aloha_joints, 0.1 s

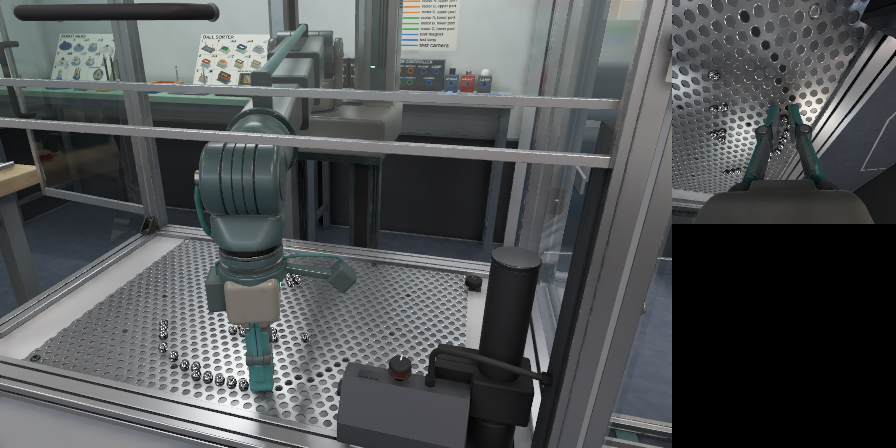R joints -15 86 176 176 0 -86 -96, 832 209 19, 0 0 -100, 93 36 0, 11. Torso joints 614. Camera 1221 408 382, -88 -25 -39, -27 96 0
[-0.260, 1.497, 0.176, 0.176, 0.004, -1.499, -1.676, 0.11, 0.614]

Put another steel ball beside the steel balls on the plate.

[-0.260, 1.509, 0.176, 0.176, 0.004, -1.510, -1.676, 0.09, 0.614]
